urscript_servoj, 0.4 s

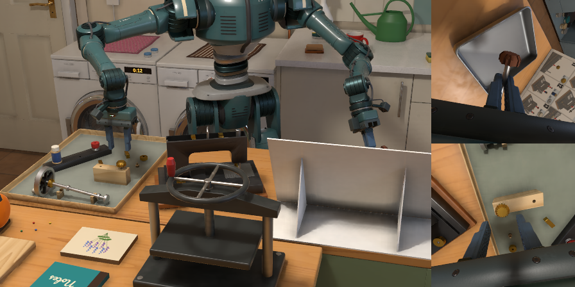R joints 63 80 -73 87 -94 80 -138, 414 -514 128, 0 0 -100, -57 -82 0, 44. L joints 56 26 -59 70 37 -65 -59, 664 198 90, 54 1 -84, 83 -13 54, 7. Torso joints 501. Base. Camera 2088 -742 888, -87 27 -42, 31 95 -3
servoj([1.1081, 1.3908, -1.2797, 1.5201, -1.6427, 1.4042, -2.4144]) # right
rq_move(154) # right
servoj([0.9802, 0.4582, -1.0232, 1.2133, 0.6410, -1.1420, -1.0316]) # left
rq_move(240) # left
set_torso([0.501])
set_base([0.000, 0.000, 0.0000])

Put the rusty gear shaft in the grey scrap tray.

servoj([1.0294, 0.3966, -0.9783, 0.9983, 0.7412, -1.1504, -1.0840]) # left
rq_move(255) # left
set_base([0.000, 0.000, -0.0001])
